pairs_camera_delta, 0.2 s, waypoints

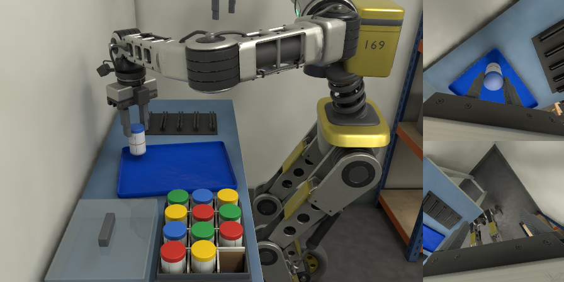R 42 -429 1323, -1 87 49, 47 -43 77, 110. L -185 -31 969, -1 87 49, 69 -34 63, 39. Base. Camera 533, 1 -87 -48

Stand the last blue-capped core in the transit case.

R: rotation rx=-0.2 ry=-0.5 rz=+0.0 | L: position x=+0 y=-26 z=-15 rotation rx=+0.0 ry=-0.1 rz=+0.0 grip=-5 | base forward=+0 left=+0 turn_left=+0.0
